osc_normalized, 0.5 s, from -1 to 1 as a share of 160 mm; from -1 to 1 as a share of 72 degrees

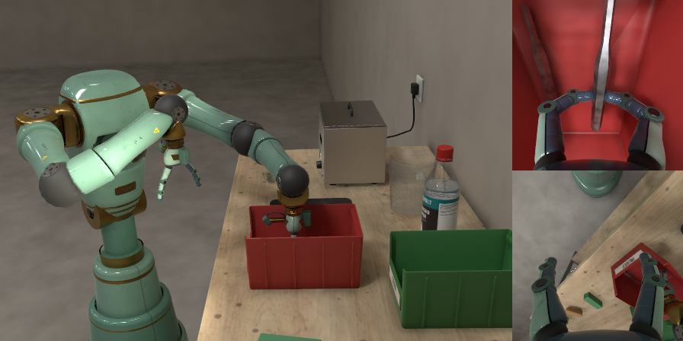R 357 -14 1094, 0 0 -100, 0 100 0, 83, tips 0 -50 96, 0 49 97. L 525 157 936, 0 0 -100, -68 73 0, 8, tips 0 11 84, 0 -7 85. Camera 1273 -592 1562, -70 61 -38, 67 74 -5

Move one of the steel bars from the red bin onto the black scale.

[0.000, 0.000, 0.000, 0.000, 0.000, 0.000, -1.00, 0.000, 0.000, 0.000, 0.000, 0.000, 0.000, 0.000, 0.001, 0.624, 0.000, 0.000, 0.000, 1.00, 0.000, -0.015, -0.011, 0.000, 0.018, -0.017]
